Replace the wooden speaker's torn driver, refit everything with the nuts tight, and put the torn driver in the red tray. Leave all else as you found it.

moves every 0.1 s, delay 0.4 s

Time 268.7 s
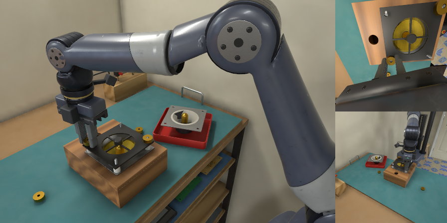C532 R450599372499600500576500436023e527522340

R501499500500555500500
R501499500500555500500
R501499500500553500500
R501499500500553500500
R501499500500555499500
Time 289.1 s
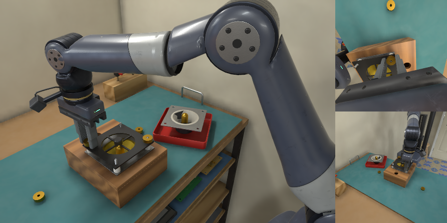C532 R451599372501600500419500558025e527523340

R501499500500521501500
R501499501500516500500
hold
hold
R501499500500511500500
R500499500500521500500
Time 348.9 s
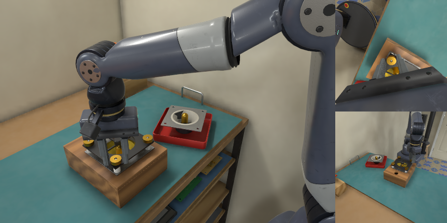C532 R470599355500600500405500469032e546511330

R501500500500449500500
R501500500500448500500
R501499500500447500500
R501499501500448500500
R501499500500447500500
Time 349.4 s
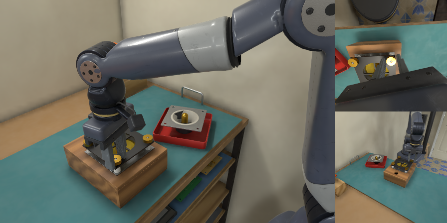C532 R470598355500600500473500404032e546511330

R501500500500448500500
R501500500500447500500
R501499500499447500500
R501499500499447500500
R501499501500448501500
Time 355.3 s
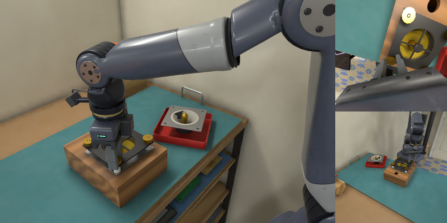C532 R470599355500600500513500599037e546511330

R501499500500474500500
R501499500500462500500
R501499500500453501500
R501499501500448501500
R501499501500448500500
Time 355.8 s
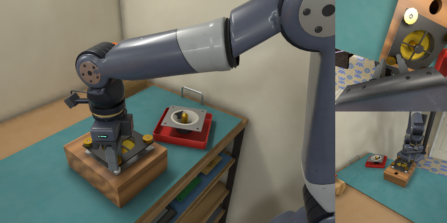C532 R470599355500600500486500599032e545511330

R501500500500448500500
R501500500499447500500
R501499500499448500500
R501499500500448500500
R501499500500448500500
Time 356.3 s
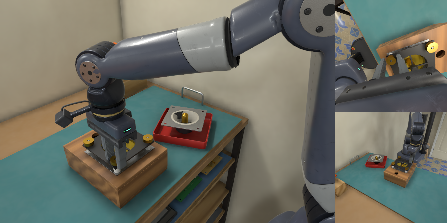C532 R470599355500600500415500553032e545511330

R501500500500448500500
R501500501499448501500
R501499500499447501500
R502499500500447500500
R501500500500448500500
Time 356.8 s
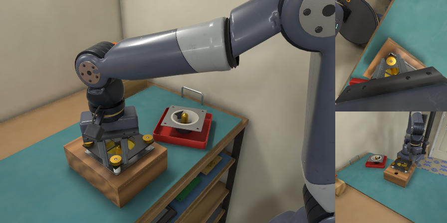C532 R470599355500600500408500460032e545511330

R501500500500447500500
R501499501500448500500
R501499500500447500500
R501499500500448501500
R501499500500448501500
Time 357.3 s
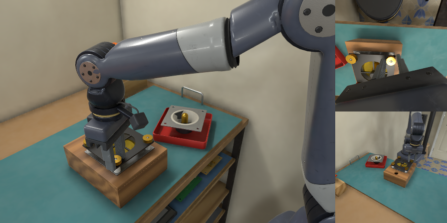C532 R470599355500600500492500400032e545511330

R501499501500448500500
R501500500500448500500
R501500500499448500500
R501499500500447500500
R501499501500448500500
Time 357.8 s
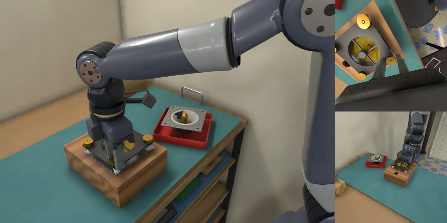C532 R470599355500600500572500431032e546511330

R501499500500448500500
R501500500500452501500
R501500500500469501500
hold
hold
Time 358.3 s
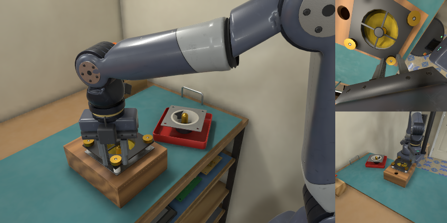C532 R470599355500600500598500521032e545511330

R501499500500500500500
hold
R501499500500499500500
R501500500500491500500
R501500500500484500500
R501499500499488500500
hold
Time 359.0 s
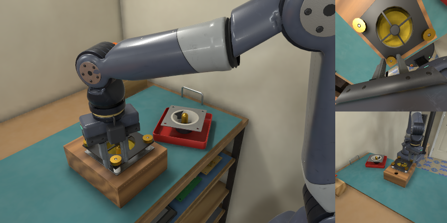C532 R470599355500600500588500547032e546511330

hold
R501500501500500500468
hold
hold
R501499500
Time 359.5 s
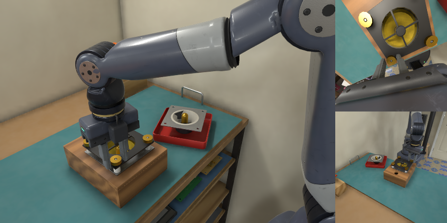C532 R470599355500600500579500561032e545511330

hold
hold
R501499500501513500500
R501499500501527500500
R501499500500539500500
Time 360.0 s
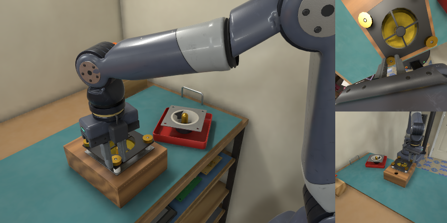C532 R470599355500600500579500561023e545511330

R501499500500547500500
R501499500500551500500
R501499500500552500500
R501499500500552499500
R501499500500552499500
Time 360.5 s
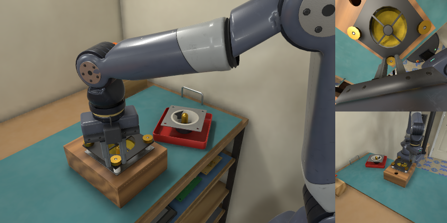C532 R470599355500600500599500511023e545511330

R501499500500552499500
R501499500500552499500
R501499500500553499500
R501499500500553499500
R501499500500552499500
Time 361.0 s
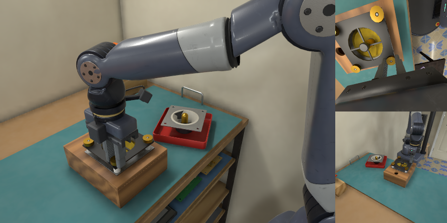C532 R470599355499600500557500418023e546511330

R501499500500553499500
R501499500500552500500
R501499500500552500500
R501499500500552500500
R501499500500552500500
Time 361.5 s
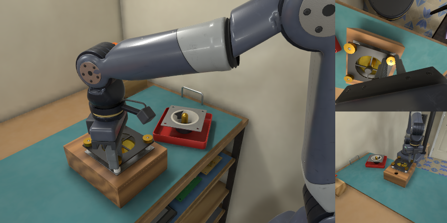C532 R470599355500600500472500404023e545511330

R501499500500552499500
R501499500500552499500
R501499500500552499500
R501499500501552499500
R501499500501553499500
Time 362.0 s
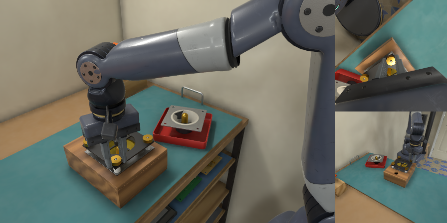C532 R470599355500600500405500469023e545511330

R501499500500553499500
R501499500500552500500
R501499500500551500500
R502499500500541500500
R502499500500529500500
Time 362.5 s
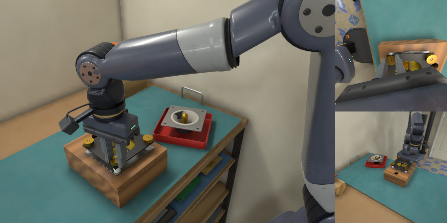C532 R470599355500600500421500561023e545511330

R502499500500516500500
hold
hold
R501499500500501500515
hold
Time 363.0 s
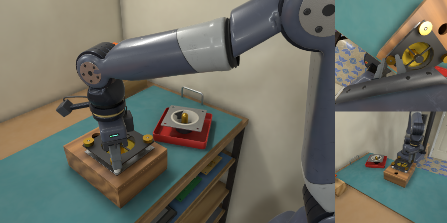C532 R470599355500600500472500596025e546511330

hold
hold
R501497500500499500526
R501486500500492500500
R501472500500484500500
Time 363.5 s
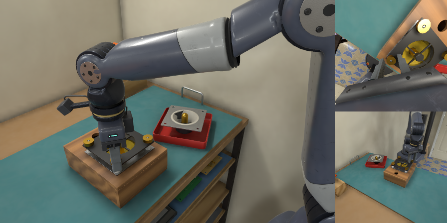C532 R470599355500600500473500596040e546511330

R503461500500481500500
R505455499500481500500
R511456497500481500500
R518461495500480500500
R521473494500480500500
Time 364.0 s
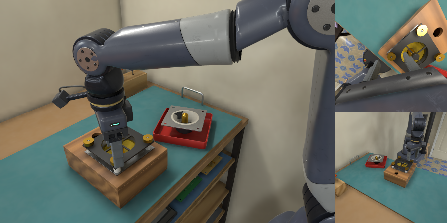C532 R471589355500600500455500590066e548510329

R520486494499482500500
R513496496499489500500
hold
hold
hold
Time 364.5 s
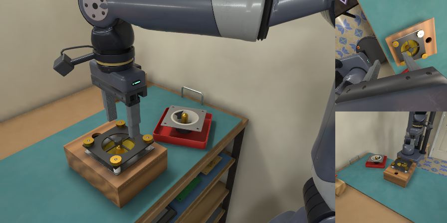C532 R479572352500600500427500568066e559506326

hold
hold
hold
hold
hold
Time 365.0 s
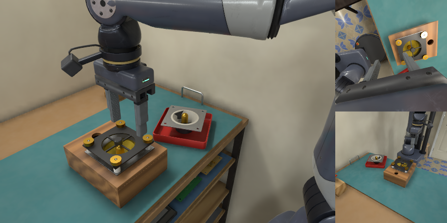C532 R480572352500600500425500566066e560506325

hold
hold
hold
hold
hold
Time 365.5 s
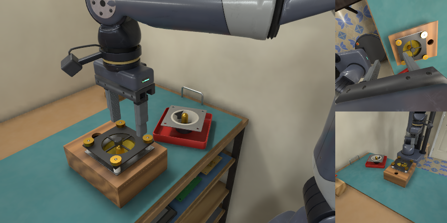C532 R480572352500600500425500566066e560506325

done
